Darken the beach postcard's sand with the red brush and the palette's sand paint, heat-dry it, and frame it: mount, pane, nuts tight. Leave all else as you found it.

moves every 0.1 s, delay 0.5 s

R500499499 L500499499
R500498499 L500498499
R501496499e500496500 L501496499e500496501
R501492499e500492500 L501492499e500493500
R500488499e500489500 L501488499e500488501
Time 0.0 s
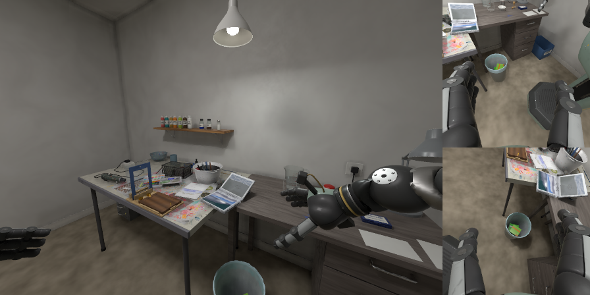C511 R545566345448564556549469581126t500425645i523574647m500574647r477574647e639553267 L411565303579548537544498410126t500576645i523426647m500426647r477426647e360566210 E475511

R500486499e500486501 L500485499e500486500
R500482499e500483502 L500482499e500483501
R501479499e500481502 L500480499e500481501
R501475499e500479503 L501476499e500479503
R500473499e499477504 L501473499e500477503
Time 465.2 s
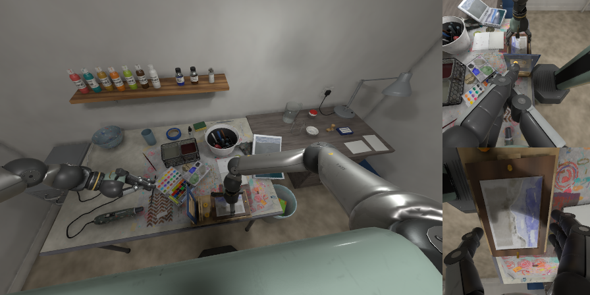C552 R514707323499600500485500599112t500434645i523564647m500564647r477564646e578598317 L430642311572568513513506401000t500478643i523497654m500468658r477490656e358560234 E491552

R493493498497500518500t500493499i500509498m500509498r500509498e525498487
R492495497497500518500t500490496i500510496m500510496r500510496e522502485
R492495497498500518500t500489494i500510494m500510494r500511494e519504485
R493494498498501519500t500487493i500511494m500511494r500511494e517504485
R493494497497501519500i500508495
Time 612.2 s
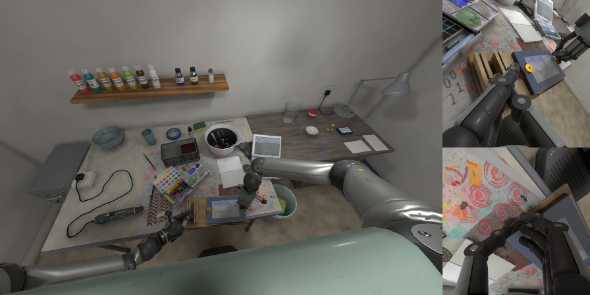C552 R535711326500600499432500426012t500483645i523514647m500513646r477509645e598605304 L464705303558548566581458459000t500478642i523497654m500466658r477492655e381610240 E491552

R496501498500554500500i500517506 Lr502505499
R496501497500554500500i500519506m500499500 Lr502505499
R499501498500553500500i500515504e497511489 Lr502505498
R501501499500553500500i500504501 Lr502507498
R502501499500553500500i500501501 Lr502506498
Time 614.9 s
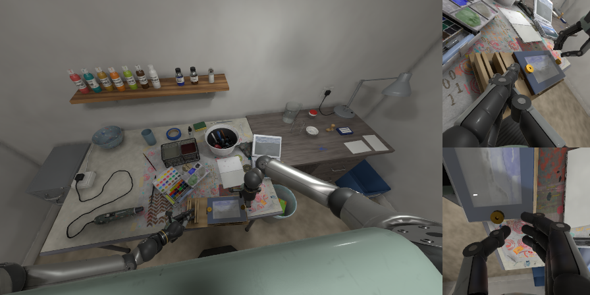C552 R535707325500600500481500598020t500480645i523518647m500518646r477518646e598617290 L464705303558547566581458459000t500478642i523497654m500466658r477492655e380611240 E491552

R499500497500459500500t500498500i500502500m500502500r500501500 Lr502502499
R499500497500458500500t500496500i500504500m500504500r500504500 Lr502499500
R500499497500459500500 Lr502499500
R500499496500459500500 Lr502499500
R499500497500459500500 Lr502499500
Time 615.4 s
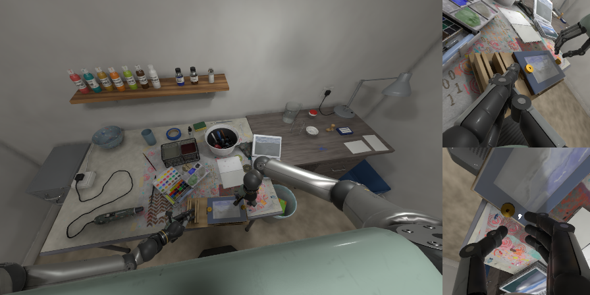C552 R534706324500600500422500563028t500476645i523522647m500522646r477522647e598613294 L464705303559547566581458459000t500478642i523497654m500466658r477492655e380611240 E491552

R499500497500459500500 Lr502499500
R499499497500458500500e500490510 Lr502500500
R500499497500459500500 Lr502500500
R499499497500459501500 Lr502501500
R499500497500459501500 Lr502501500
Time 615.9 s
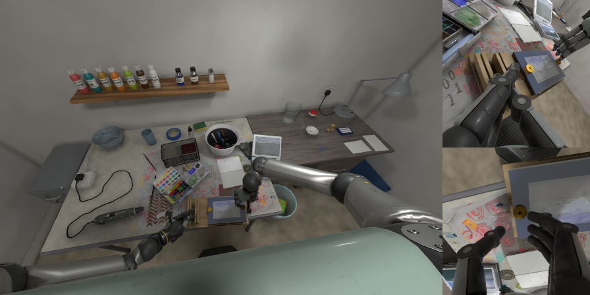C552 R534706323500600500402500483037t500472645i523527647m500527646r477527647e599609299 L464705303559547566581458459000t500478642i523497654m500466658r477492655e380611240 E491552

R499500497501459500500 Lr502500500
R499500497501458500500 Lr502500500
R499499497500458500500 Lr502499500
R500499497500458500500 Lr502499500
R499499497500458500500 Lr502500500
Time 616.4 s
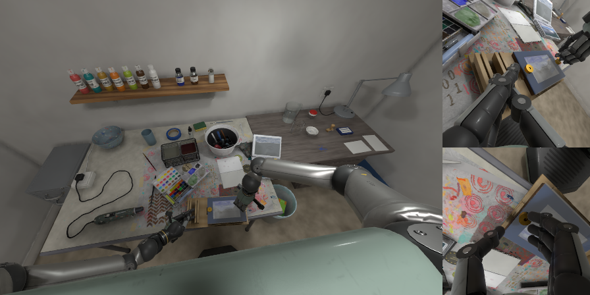C552 R533707322500600499442499418037t500472645i523527647m500527646r477527647e599605303 L464706303559547566581457459000t500478642i523497654m500466658r477492655e381611240 E491552

R499500496500459500500 Lr502501500
R499500497500459500500e496490511 Lr502501500
R500499497500458500500 Lr502500500
R499499497500458500500 Lr502500500
R499500497500458500500 Lr502499501
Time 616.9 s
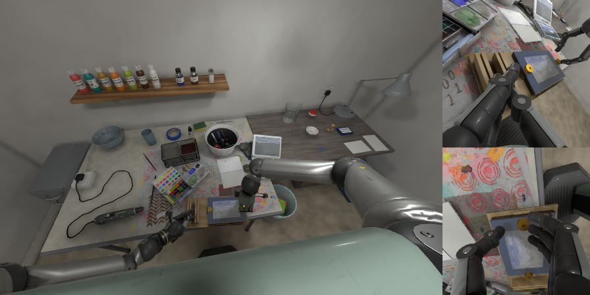C552 R532707321500600500517500401037t500472645i523527647m500527646r477527647e597601307 L464706303559547566581457459000t500478642i523497654m500466658r477491655e381611240 E491552

R499500497500459501500 Lr502499501
R500499497500459501500 Lr502499500
R500499497501459500500 Lr502502499
R499499497501459500500 Lr502502499
R499500497500460500500 Lr502498500
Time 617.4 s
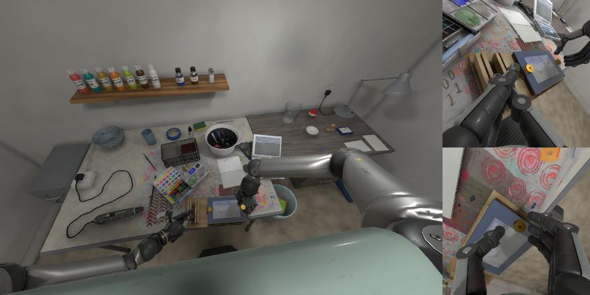C552 R532706320500600500577500436037t500472645i523527647m500527646r477527647e595597311 L464705303559547566581457459000t500478642i523497654m500466658r477492655e380611240 E491552

R500501497500467500500 Lr502497501
R500502498500475500500 Lr502497501
R500503498500485500500 Lr502497501
R501504499500493500500 Lr502498500
R501504499500497500500 Lr502497500
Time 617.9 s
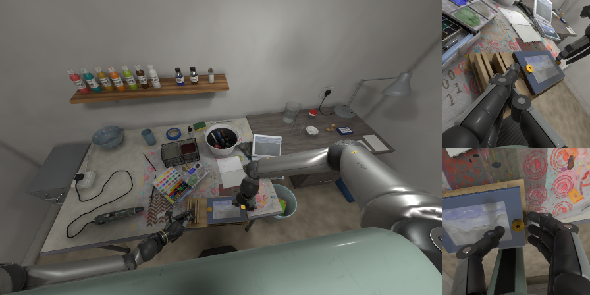C552 R531706318500600500600500509037t500472645i523527647m500527646r477527647e593592316 L464705303559547566581458459000t500478642i523497654m500466658r477492655e380611240 E491552

R500503500 Lr502497500
Lr502497501
Lr502499501
Lr502499501
Lr502498500
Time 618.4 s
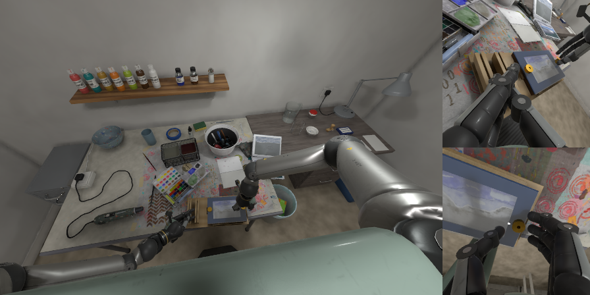C552 R531708318500600500588500547037t500472645i523527647m500527646r477527647e590591318 L465705303559547566580457459000t500478642i523497654m500466658r477491656e380611240 E491552

R501500499 Lr502496501
R502502499 L501501500r502498500
R504504499 L501502500r502496501
R504506499 L501503499r502496500
R502506499 L501503499r502495501
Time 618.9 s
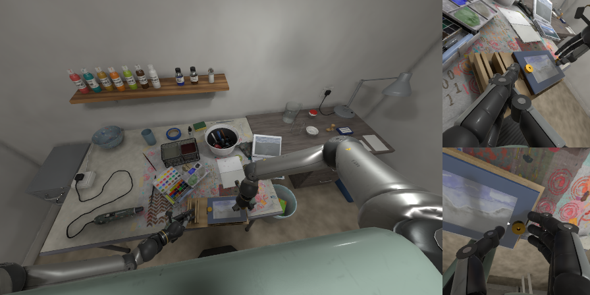C552 R530709318500600500588500548037t500472645i523527647m500527646r477527647e590591318 L465705303559547566580457459000t500478642i523497654m500466658r477491656e380611240 E491552

R501504499 Lr502495500
Lr502495500
Rt500499500 Lr502495501
Lm500517499r502498500
Rt500501500i500498500m500499500r500498500 Lr502498500
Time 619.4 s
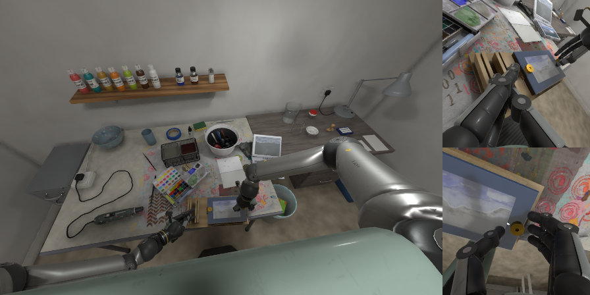C552 R532711318500600500588500548037t500472645i523527647m500527646r477527647e590592317 L464706303559547566581457459000t500478642i523497654m500466658r477492655e381611240 E491552

R500500499500500500500t500505500i500495500m500495500r500495500 Lr502498500
Rt500508500i500499500m500492500r500492500 Lr502497501
Rt500511500m500490500r500490500 Lr502499501
Rt500503499i500496499m500500499r500499500 Lr502497501
R501501500t500507497i500492498m500499499r500499499 Lr502498501
Rt500511495i500489497m500496498r500497498 Lr502499501
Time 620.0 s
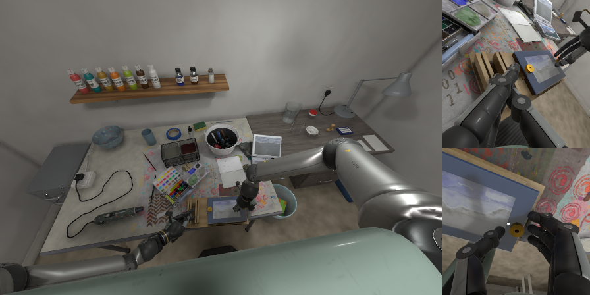C552 R532711318500600500588500548037t500472645i523527647m500527646r477527647e590592317 L464706304559547566581458459000t500478642i523497654m500467658r477491655e381611240 E491552

Rr500496498 L502502499r502499501
R501500501t500512495i500486497m500493498r500494498 L502502500r502498501
R502500503t500512496r500495499 L504502501r502497500
R503500505 L505502502r502497500
R504500507 L506502503r502501500
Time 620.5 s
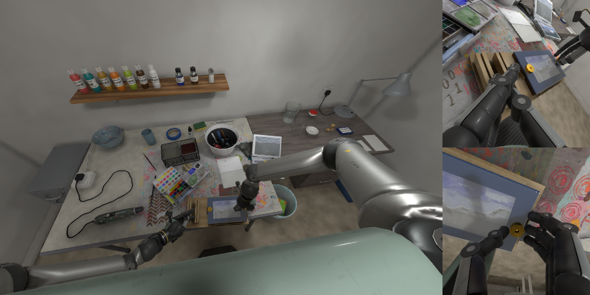C552 R532712318500600500588500548022t500480643i523527647m500520646r477519646e590592317 L464706303559547566581458459000t500478642i523497654m500467658r477490655e381611240 E491552

R505500509t500513496i500486497 L507501504r502502500
R505500509m500494499r500499500 L507501505m500517499r502502499
R506500509 L507501506m500516499r502502499
R506500509 L507501505m500517499r502500499
R505500508t500514495m500492498r500499500 L507502505m500517499r502501499
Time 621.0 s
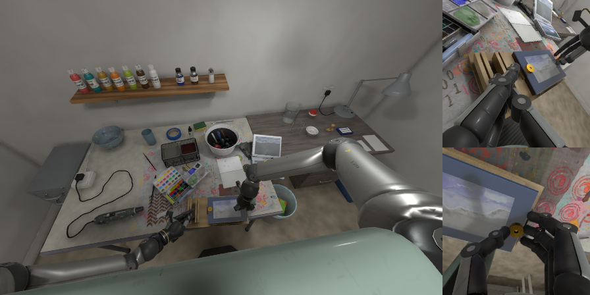C551 R532712319500600500588500548019t500481643i523526647m500518645r477512644e591592317 L465706304558547566581458459000t500478642i523497654m500467658r477487657e382612241 E491552

R505501508 L508502505m500518499r502502499e506504507
R504501507 L507502504r502502499
R504500506 L506502503m500517499r502500500
L505502502r502499500
R502501502 Lr502499501
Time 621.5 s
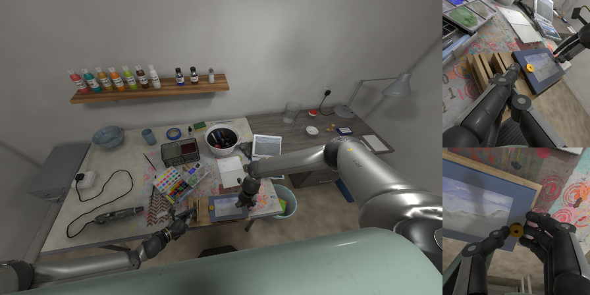C551 R534711323500600500588500548019t500482644i523524647m500518646r477511644e591591318 L467706306558548566581458459000t500478642i523497654m500466658r477489656e382612242 E491552

Lm500518499r502499501
Lm500517499r502500500
Lr502500500
R502501501500503500500 Lm500518499r502500500
R501501501500522500500t500512495m500493498 Lm500517499r502501500
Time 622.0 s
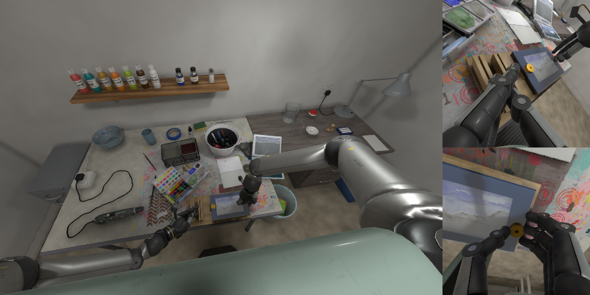C552 R535711326500600500588500548018t500482644i523524647m500518646r477510644e592590318 L469706307558548566581458459000t500478642i523497654m500466658r477491655e383613244 E491552

R501501501500542500500t500511496i500489497 Lm500518499r502501500
R502500501500551500500i500494498r500501500 Lr502500500
R502500501500553500500i500495499m500491497r500500501 Lr502500500
R502500500500554500500 Lm500517499r502500500
R502500499500554500500t500509497m500489497r500499500 Lr502500500
R501500499500553500500e504510490 Lr502500500
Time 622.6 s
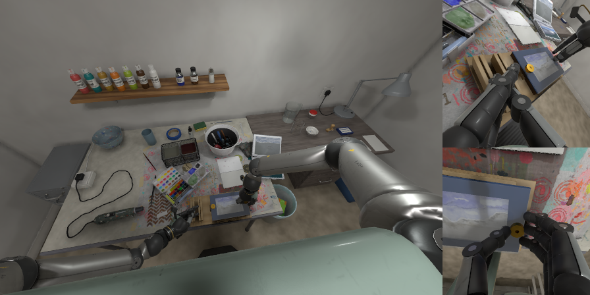C552 R535712326500600500598500517018t500483643i523516645m500519646r477510644e593593316 L469706307558547566581458459000t500478642i523497654m500466658r477492655e384613244 E491552

R499500497500553501500t500508497m500490498 Lr502499500
R497500496500553501500t500509497 Lr502499501
R493500495500553502500t500508497 Lr502500500
R489500497500555502500 Lr502500500
R486500499500555503500 Lr502499500
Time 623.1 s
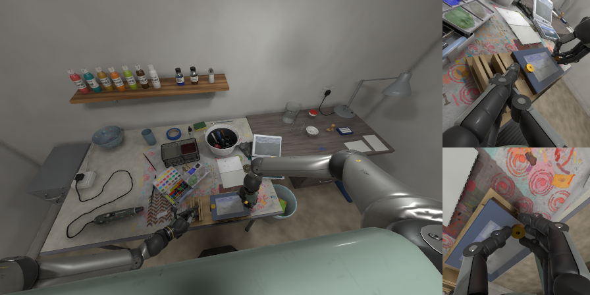C552 R536712326501600500575500433019t500484643i523512644m500521647r477510645e596598310 L469706307558547566581458459000t500478642i523497654m500466658r477492655e383613244 E491552

R486500501501554502500t500504498i500499500m500498499r500493499 Lr502501500
R489500501501554501500t500506498 Lr502502500
R492500499500554501500r500495499 Lr502502500
R494500500500554501500e498511491 Lr502501500
R495500501500553501500 Lr502500500
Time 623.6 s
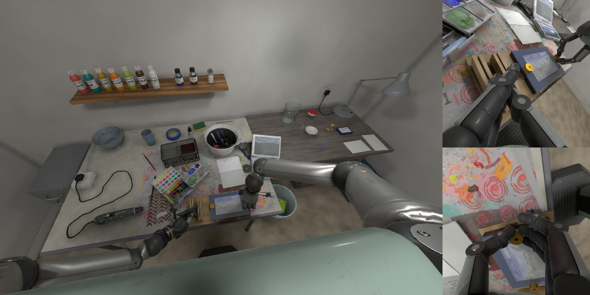C551 R537712326501600499475500403006t500488642i523511644m500512645r477516645e598605303 L468706308558548566581458459000t500478642i523497654m500466658r477489656e382613244 E491552

R497500502501552500500t500506498m500499500 Lr502501499
R498501501500553500500i500501501r500495499 Lr502501499
R500501501500553500500t500504499 Lr502500500
R502501501500554500500t500503499i500501501 Lr502501500
R503501501500554500500t500501500i500501501m500499500r500494499 Lr502500500
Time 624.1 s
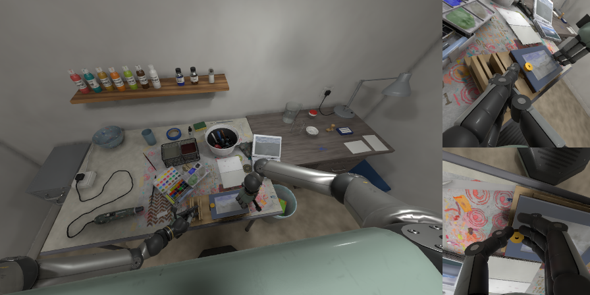C551 R536711325500600499405500469006t500487643i523510644m500512645r477515646e599611297 L469706308558547566581458459000t500478642i523497654m500466658r477490656e383613244 E491552

R504501500500553499500t500499500i500502501r500494499 Lr502500500
R504501499499553499500t500498501m500499500r500495499 Lr502499500
R504502498499554500500t500497501i500502500m500499499 Lr502499500
R505502497500549500500t500497501i500502500m500499499r500496499 Lm500517499r502498500
R504502497500531499500e498505492 Lm500516499r502498501
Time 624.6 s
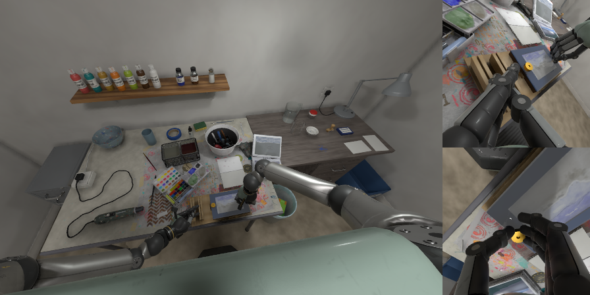C552 R535711325499600500423499563008t500488643i523512645m500514646r477518647e597618289 L470706308559547566580457459000t500478642i523497654m500466658r477492655e384613244 E491552

R504502497499511499500t500501500m500495499 Lm500517499r502498501
Rt500504498i500498499m500493498r500494498 Lr502497501
R502502497500500500500t500507497i500497499m500492498r500493498 Lr502497501
Lr502496501
R502501496r500495499 Lm500516499r502498500
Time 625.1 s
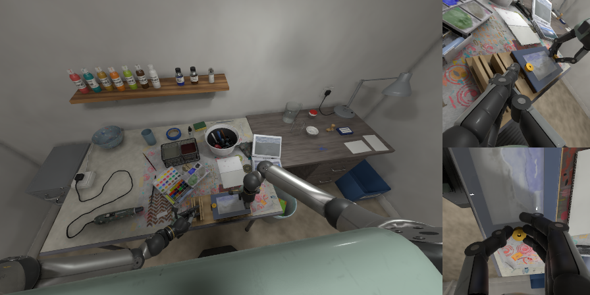C552 R535711325500600501497499600016t500485644i523514646m500519647r477517647e594623282 L470706308559546566580457458000t500478642i523497654m500467658r477493655e384613244 E491552

Rt500504499m500494499r500496499 Lm500517499r502502499
Rt500501500m500498500r500499500 Lr502498500
Rt500499500i500501500m500500499r500500499 Lm500517499r502496500
Ri500502500m500501500r500501500 Lm500516499r502494500
Rt500499500 Lm500517499r502494500
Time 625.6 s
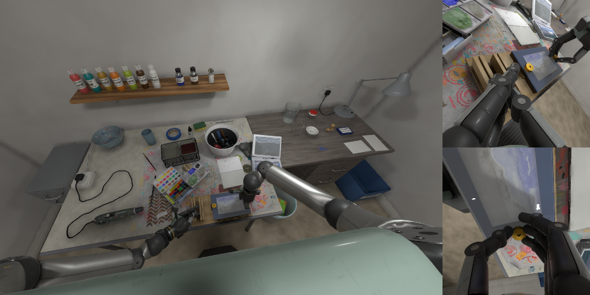C552 R535712326499600501500499600014t500487643i523512645m500519647r477515646e595623282 L470706308559546566580457458000t500478642i523497654m500467658r477490656e384613244 E491552

Rt500498500i500502500m500501500r500501500 Lm500516499r502493500
Rt500496500i500504500m500502500r500503500 Lm500517499r502493500
Rt500492501i500508501m500506500r500508500 Lm500516499r502493500
Rt500488501i500512501m500510500r500513500 Lm500517499r502493499
Rt500489501i500510501m500511500r500510500 Lm500516499r502492499
Rt500490501i500507501m500510500r500505500 Lm500517499r502493498
Rt500492501m500508500 Lm500517499r502494499
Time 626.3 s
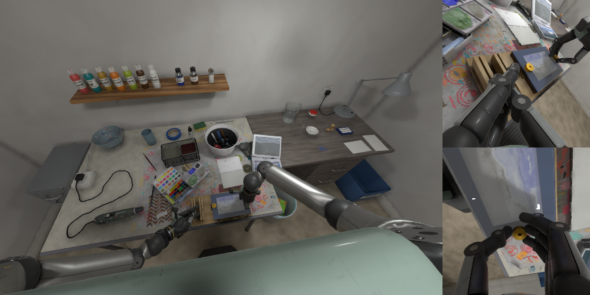C552 R535712325500600501500499600020t500484644i523515645m500522647r477518647e595623282 L470706308559546566580457458000t500478642i523497654m500467658r477493655e384613244 E491552

R500501500500498500500t500493501r500499500 Lm500518499r502492501
R503501502500491500500t500493501m500500501 Lr502490502
R505501504500482500500i500502500m500496500 Lm500518499r502484504
R504501503500468500500t500499500m500497500 Lr502491504
R502501501500454500500t500502500i500501500m500495500 Lr502491504
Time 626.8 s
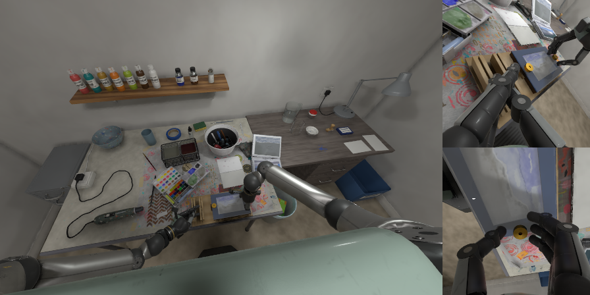C552 R535712325500600500500500600043t500473644i523527647m500533646r477529647e594623282 L470706308559546566580457458000t500477642i523497654m500466658r477494652e384613244 E491552

R500501500500448500500i500498500m500499500r500498500 Lr502492503
R498501499500446500500t500507498i500496499m500497499r500497499 Lr502492502
R499501499501447500500t500512497i500493499m500495499r500495499 Lr502492502
R499501499500448500500t500500501i500501501m500498501r500503501 Lr502491503
R500501499500447500500i500504501m500499501r500505501 Lr502490503
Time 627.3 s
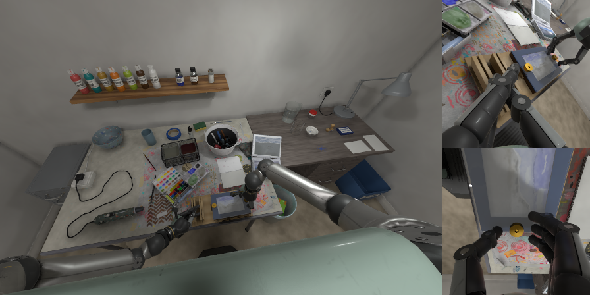C552 R537712327500600500466500594046t500468645i523528647m500532646r477528647e596621285 L470706308559547566580457459000t500477642i523497654m500466658r477492653e384613244 E491552

R500501499500447500500t500494502i500505501 Lr502492502
R500501498500448500500i500504501m500501501r500504501 Lr502493501
R500501498500448499500 Lr502493501
R501501498500447499500e499487515 Lr502493502
R501502498500448500500 Lr502494502
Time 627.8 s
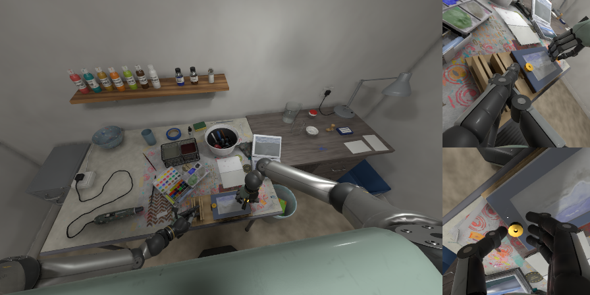C552 R537712327500600500401500515036t500473644i523526646m500527646r477526646e598614294 L470706308559547566580457459000t500477642i523497654m500466658r477490655e384613244 E491552

R501502499501448500500m500501500r500501500 Lr502493501
R501502498501448500500i500499500 Lr502491501
R501502499501447499500i500498500r500499500 Lr502494501
R500502499501447500500 Lr502494501
R498502499501447500500i500498500r500499500 Lr502496500
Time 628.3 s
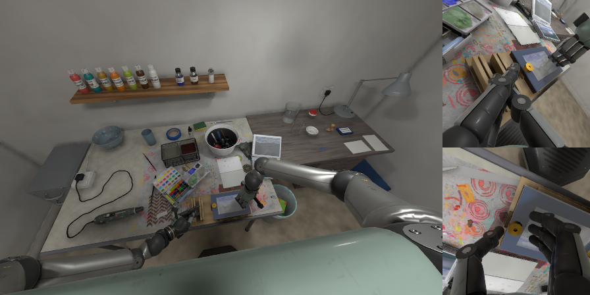C552 R537711327499600500425499433039t500471645i523530647m500528647r477529647e599609299 L470706308559547566580457459000t500477642i523497654m500466658r477490656e384613244 E491552

R500502499500447500500i500498500 Lr502494500
R500502499500448500500 Lr502493501
R500502499500448500500 Lr502493501
R500502499501448500500r500501500 Lr502494501
R501502499501451500500 Lr502494501
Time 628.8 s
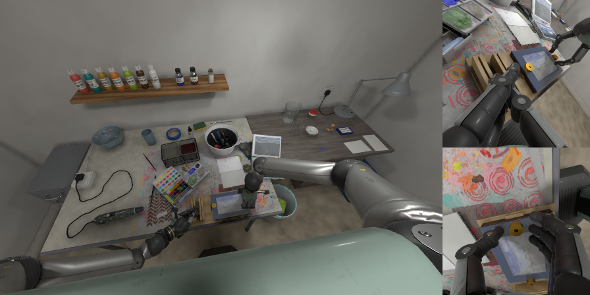C552 R537711327500600500522500402040t500470645i523529647m500528647r477528647e598602306 L470706308559546566580457458000t500477642i523497654m500466658r477490656e384613244 E491552

R501502498500468500500e495491509 Lr502494501
Rr500503501 Lr502495501
Lr502495501
Rr500504501 Lr502493502
Rt500502500i500498500m500498500r500501501 Lr502493502
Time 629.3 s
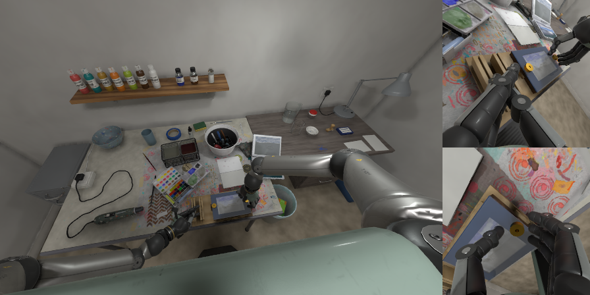C552 R536711328500600500588500453040t500470645i523528647m500528647r477526646e596597311 L470706308559547566580457459000t500477642i523497654m500466658r477491655e384613244 E491552

R500502498t500505500i500495500m500494500r500496501 Lr502494501
R499502498t500509500i500491500m500491500r500493501 Lr502494501
R499502498t500512500i500489500m500489500r500489501 Lr502494501
Rt500504499i500498499m500498499r500498499 Lr502494501
Rt500511496i500495498m500494498r500494498 Lr502494501
R499502499500503500500t500515494i500492497m500491497r500491497 Lr502494501
R500501499500521500500t500515494 Lr502494501
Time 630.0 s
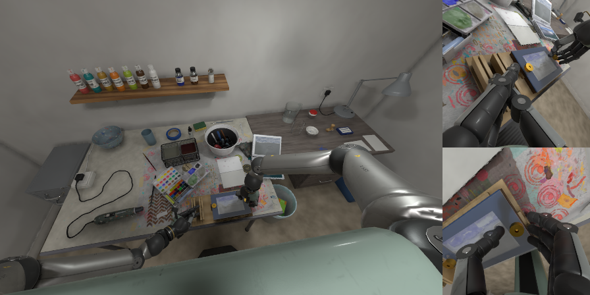C552 R537711327500600500595500470032t500474645i523523647m500524647r477524647e595595313 L470706308559547566580457459000t500477642i523497654m500466658r477491655e384613244 E491552

R500501499500541500500t500512496 Lr502494501
R500501498500550500500t500512496i500497500m500487496r500497500 Lr502495501
R499500496500552500500t500512496i500498500m500487496r500498500 Lr502494502
R498500496500552501500 Lr502494502
R495500497500552502500t500511496i500498500m500485496r500496499 Lr502495501
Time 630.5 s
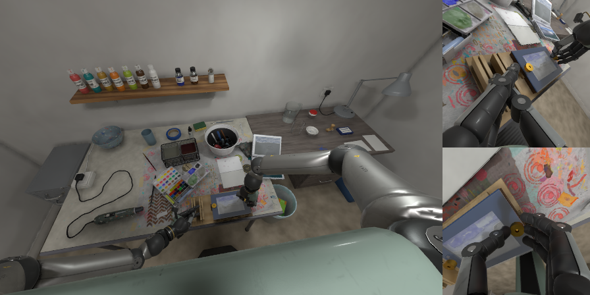C552 R536712327500600500591500458019t500483643i523513644m500520647r477513644e595596312 L470706307559547566580457459000t500477642i523497654m500466658r477492655e384613244 E491552

R492500499500553502500m500488497 Lm500518499r502497500
R490500500500553501500r500493499 Lr502499500
R489499502501553502500t500505498i500498500m500494498r500493500 L502503500r502500500
R492500502501552501500t500502500i500500501m500499500r500493500 Lr502502500
R493500502501552501500t500499501i500502501m500501501r500495500 Lr502503499
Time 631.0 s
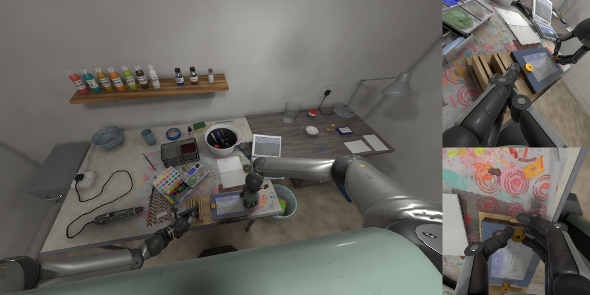C552 R538712327501600500529500404013t500488642i523510644m500519647r477515645e597600307 L469706307558547566581458459000t500477642i523497654m500466658r477488656e383613244 E491552

R495501503501553500500t500497502i500504501m500503501r500497500 Lr502502500
R498501503500553500500t500496502i500504501 Lr502501500
R500501504500549500500m500503501r500497500e497509492 Lr502503499
R502501503500531499500t500497501i500502501e498504496 Lr502503499
R503502503501512499500t500497501i500502501m500501501r500496500 Lr502502499
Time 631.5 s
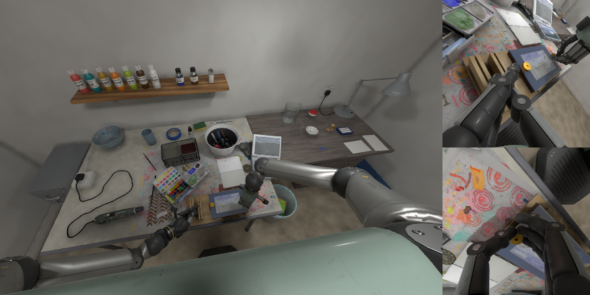C551 R537712327500600499438500421000t500491641i523508645m500509645r477516646e599607301 L469706308558547566581458459000t500477642i523497654m500466658r477485657e383613244 E491552

R503502503t500497501 Lr502504499
Rt500497501i500502500m500503500 Lr502506498
Rt500496501i500503500m500504500r500496499 Lr502506498
R502501502t500493501i500506500m500508500r500499499 Lr502506498
R500500500t500491500i500509500m500512500r500503499 Lr502506499
